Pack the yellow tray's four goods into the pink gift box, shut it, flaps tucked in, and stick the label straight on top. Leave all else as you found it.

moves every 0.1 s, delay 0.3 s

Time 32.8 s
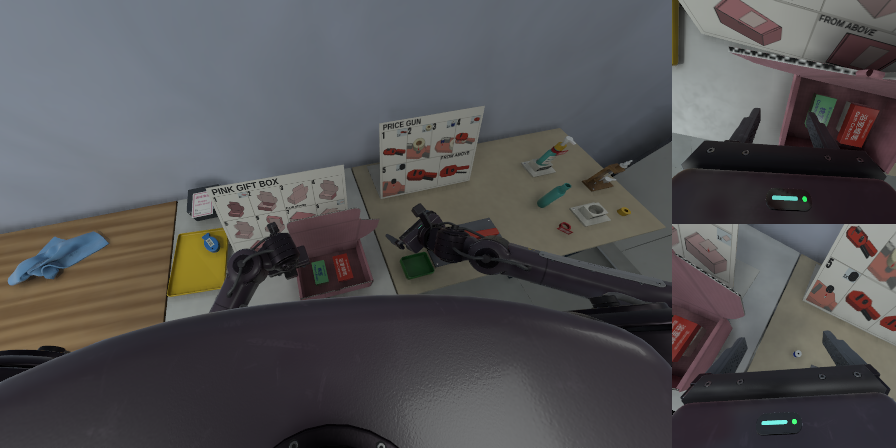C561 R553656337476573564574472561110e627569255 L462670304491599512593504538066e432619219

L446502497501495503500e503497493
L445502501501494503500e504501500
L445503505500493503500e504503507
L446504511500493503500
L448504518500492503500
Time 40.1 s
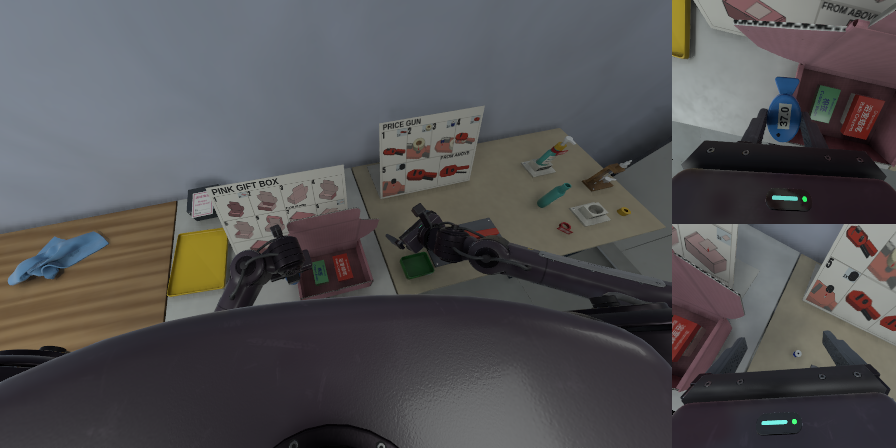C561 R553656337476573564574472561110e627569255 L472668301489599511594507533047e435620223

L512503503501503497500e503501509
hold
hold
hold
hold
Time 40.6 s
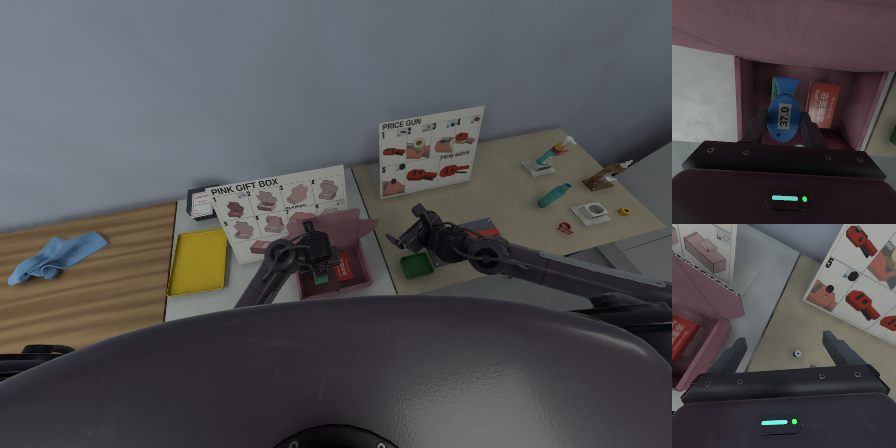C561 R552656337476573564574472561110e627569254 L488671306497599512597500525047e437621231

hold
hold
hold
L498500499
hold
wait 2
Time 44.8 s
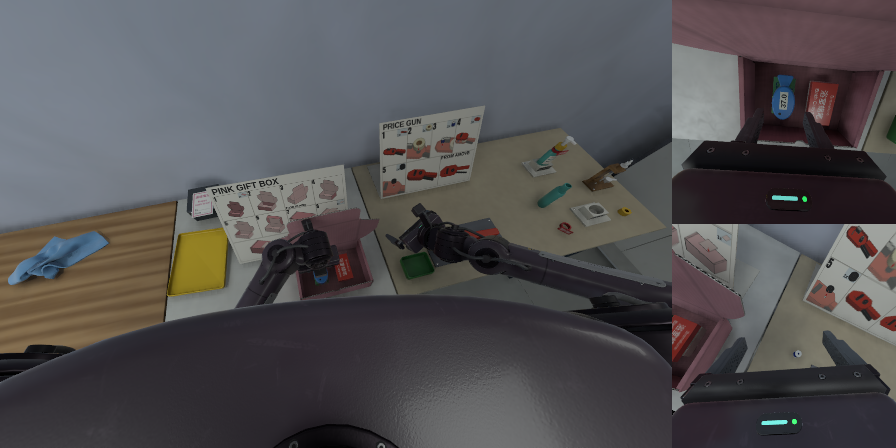C561 R553656336476574563574472561110e627569253 L487668305497599512597500525057e439621228

B451483535
B454484534
B463487528
B477491518
hold
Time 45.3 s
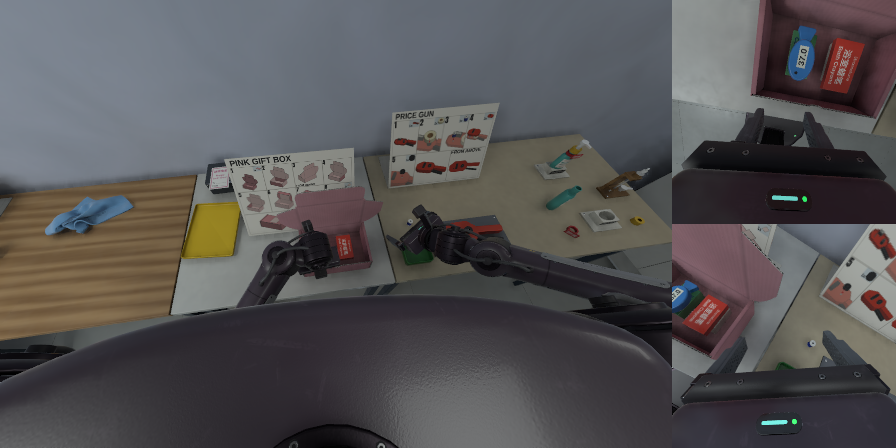C561 R553655337476573564574472561110e627568257 L487668306497599513597500525057e439621231

hold
hold
hold
hold
hold
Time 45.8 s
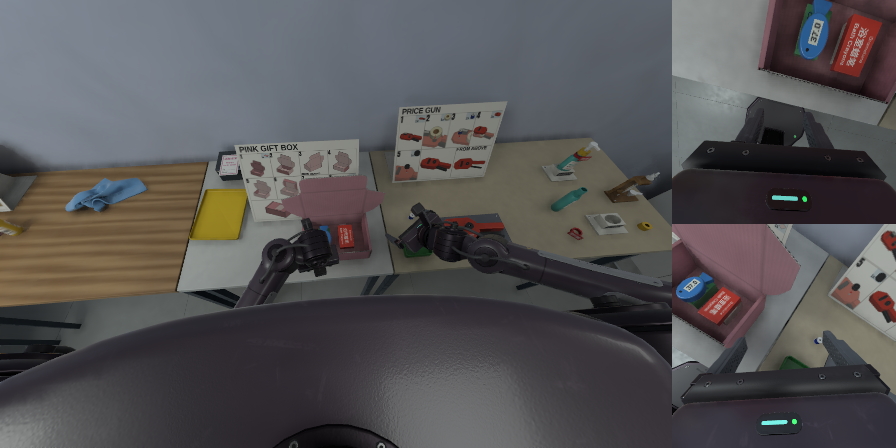C561 R552656337476573563574472561110e627569254 L487668305497599512597500525057e439621228

hold
L499500500
hold
hold
R499500501500498501500 L491499504504504500500
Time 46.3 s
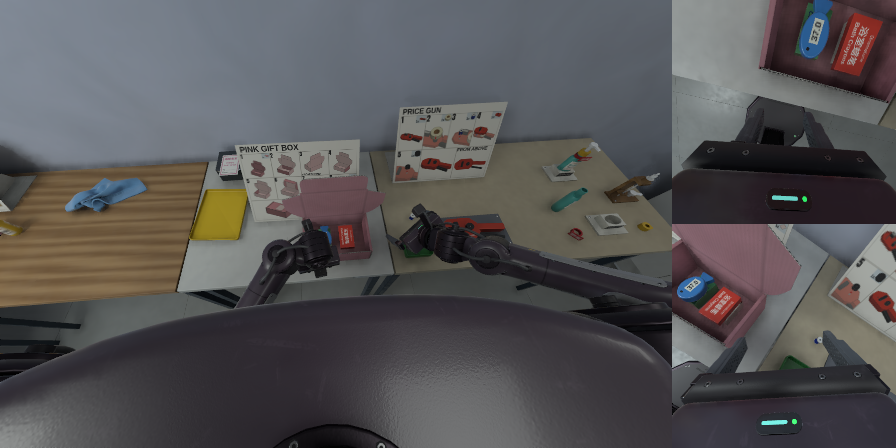C561 R552656337476573564574472561110e627569255 L487668305497599512597500525057e439621229

R499500502501495503500 L483499510507508499500
R499500505502494505500 L478498515509510499500
R499501507502493506500 L474497519511512499500
R500501510501491506500 L473497522512513499500
R500501511501491506460 L473497521512513499473
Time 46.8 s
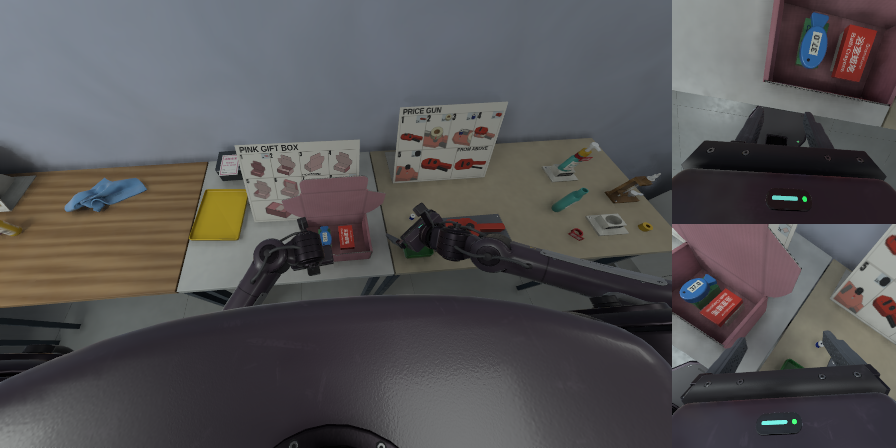C561 R552656338470572563572474564110e627568255 L482668309499598519598498517057e433621230

R500501510501491506460 L472496520511514499500
R501500508501491506460 L471495519511514499500
R501500508502491506500 L472493520511514499500
R500501507501490506460 L473493522510515499500
R500500508501490505460 L475492523509515499500
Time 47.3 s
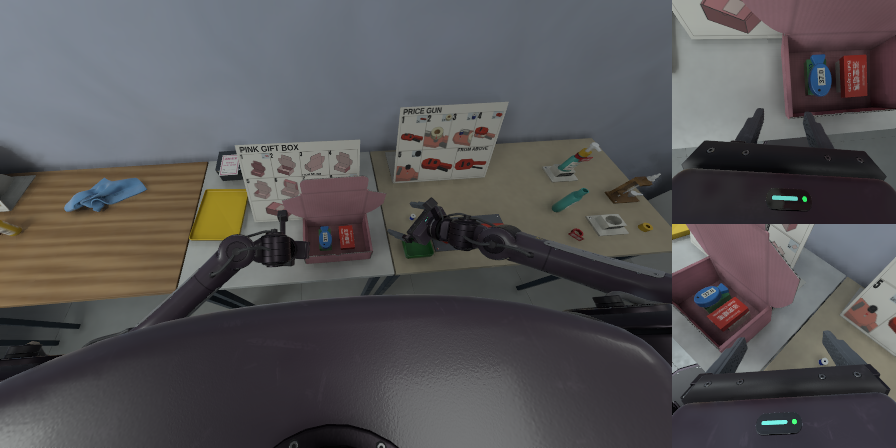C561 R553657344450565557562481576102e627569256 L466666321508591541599496488057e399606238

R500499509501491505460 L476491525509515499500
R499499509500491506460 L476490527509516499500
R498498509500490506500 L476487528508516499500
R499497509500490505500 L478482529505516497500
R499497508499490505500 L481478531503516496500
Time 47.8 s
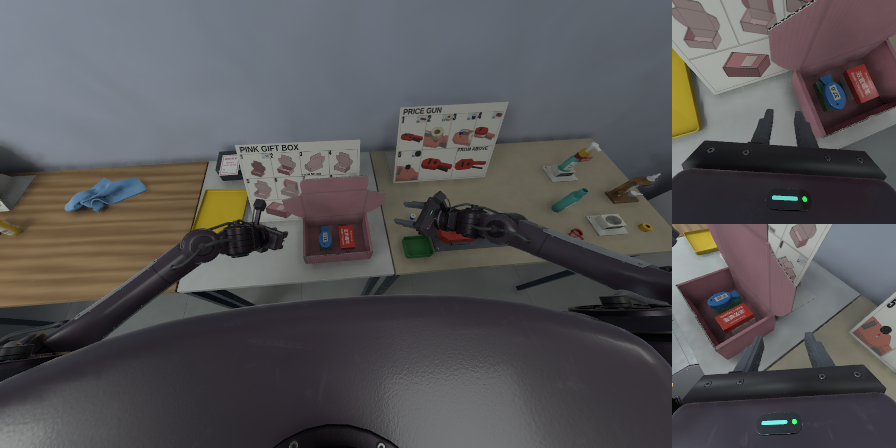C561 R553658350434558547549486586045e625573259 L452662336524582552591500459030e386593240

R499496509498490505500 L485477531502517495500
R499495509498490504500 L489479528501517494500
R499494508498490503500 L493481524501516494500
R499491508498489502500 L496483518501516494500
R498488509498489501500 L498486511501517494500
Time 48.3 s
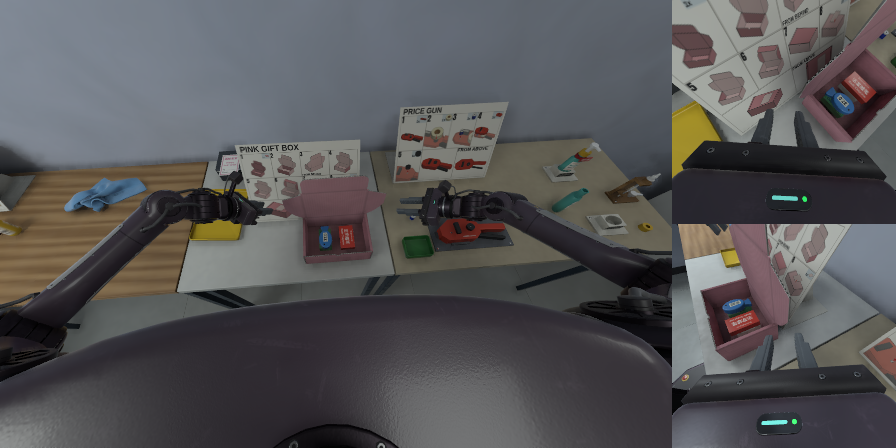C561 R553656355421552532533492594030e620579267 L443651352546576546574496432030e384589251

R498485510498490498500 L500491504502517495500
R498483508498490496500 L503496498502517496500
R498482506498490494500 L505501492502517497500
R495485504498490495500 L508504489503517497500
R493490502498490497500 L509505489504517497500
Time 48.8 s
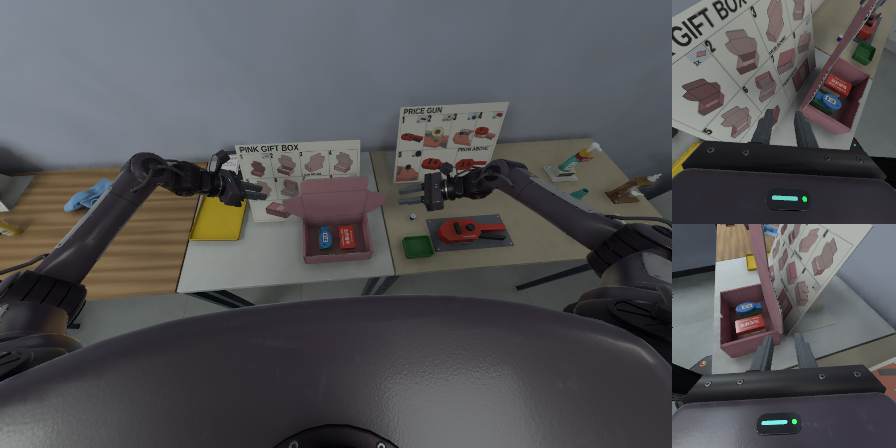C561 R552649360416553513513496599030e614576281 L442645358566569530547492412030e388586263

R491495499498491499500 L511506491504516497500
R492498499498492501500 L511507493504515497500
R494500498499493501500 L511507494504512497500e512494521
R495500497500495501500 L509505496503508498500e509494516
L505501497502504499500
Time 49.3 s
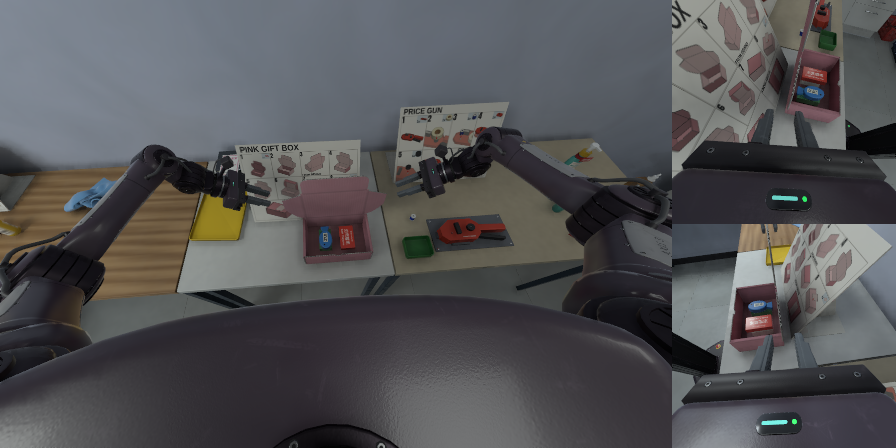C561 R549645362418557496495500600030e606572294 L448648353576563511517497402030e393584273

L502499497
R500499497
L500499498500500500500
hold
hold
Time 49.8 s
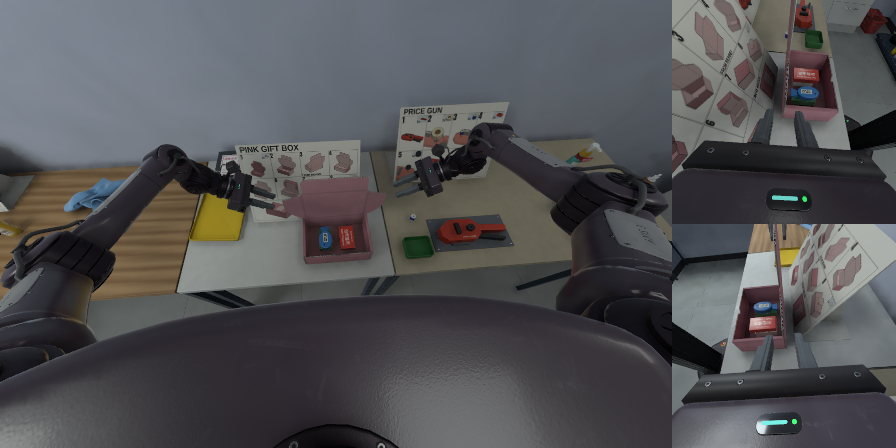C561 R548645362418556493491500600030e603571297 L450650353578562507509500400030e394583276

R491505498 L509505499
R482510497499500500500 L518510499
R479513495 L521513500
R479512496 L520512501
R481510496 L518512500
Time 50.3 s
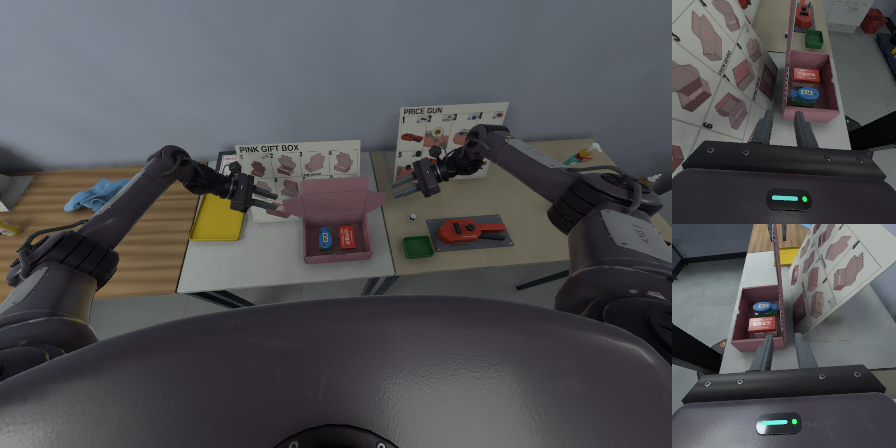C561 R544648362418556492491501600030e601573298 L454653353579561507509500400030e396585277

R484508495 L515510499
R491504496 L509505499
hold
R499499498 L500499498
R499499498500500500470 L500499498500501500470
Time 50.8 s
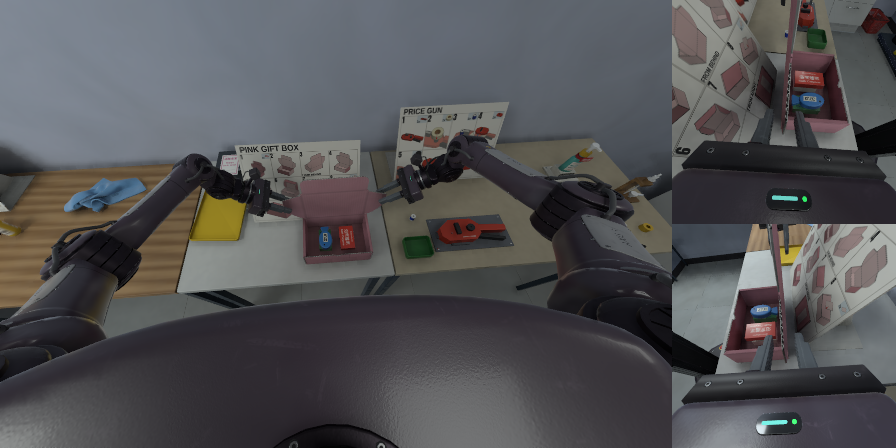C561 R535654360418556492491501600030e598577297 L463658354579561507509500400030e401588279

hold
L500499499500500500500
L500499498
hold
hold
hold
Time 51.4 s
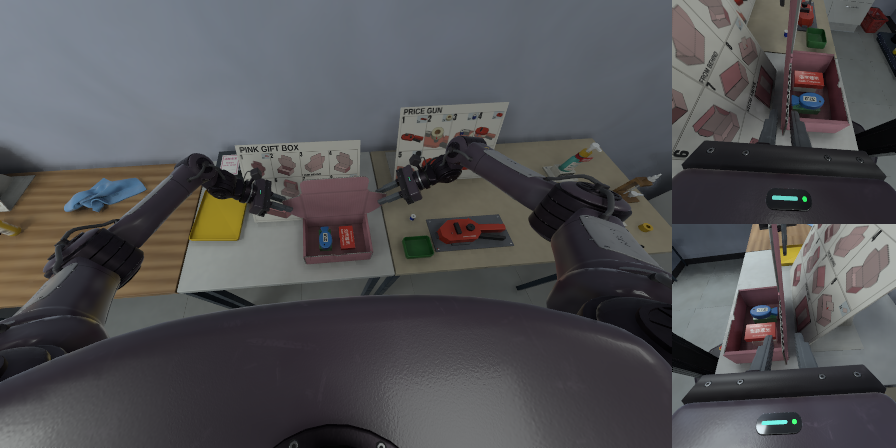C561 R535654360418556492491501600025e598577297 L463659354579562507509500400004e402588279

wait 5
R500499497
L500498498
hold
hold
R499499495500505500500 L500499496500495500500
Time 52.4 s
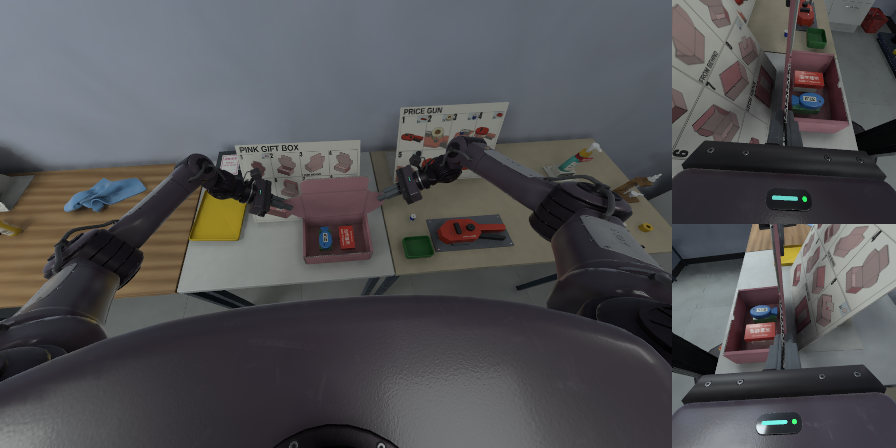C561 R535654360418556492491501600002e599577297 L463659354579562507509500400002e402588279

R499499494500510500500 L501500494500489500500
R499499492501514500500 L502500491501485500500
R498499493500517501500 L503500490501483500500
R497499493500519501500 L503500491500482499500
R497499494500519501500 L503500494500481499500
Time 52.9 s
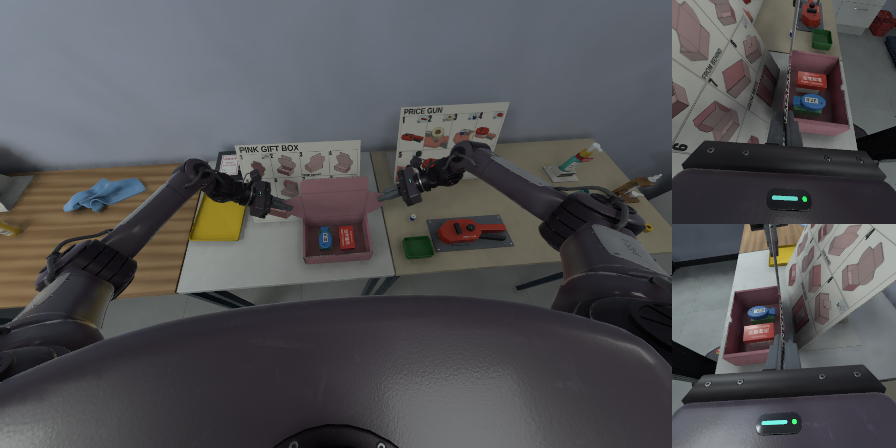C561 R535654359417556499499500600002e604579291 L463659353577562513517500401002e398590273

R496499494500519501500 L504500495500481499500
R496499494500518501500 L504500495500482499500
R495499494500518501500 L504500494500482499500
R495499495499518501500 L504500494500481499500
R495498494500518501500e505501486 L505500495500482499500
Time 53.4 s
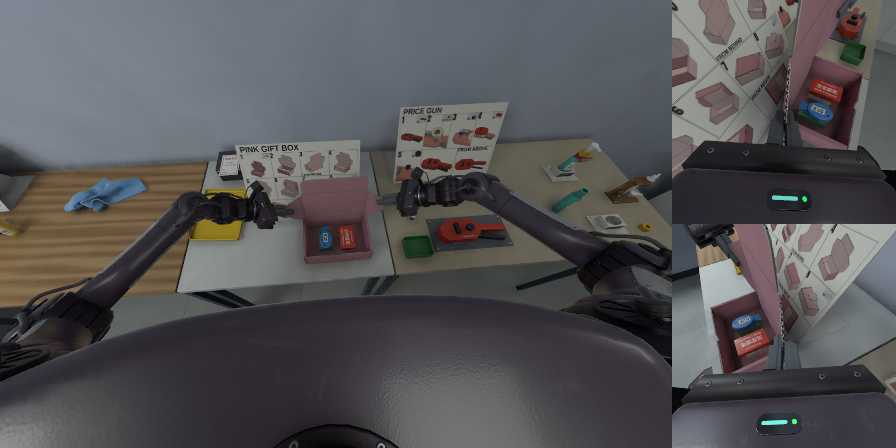C561 R534654357423556530536499593002e616584269 L464659350567562542553501415002e392597251

R496498494500518501500 L505501496500482499500
R495499495500518501500 L506501496500482499500
R495499496500518501500 L506500496500482500500e511510488
R494499496500518501500 L507500496500482500500e514511490
R493499496500518501500 L507501496500482499500
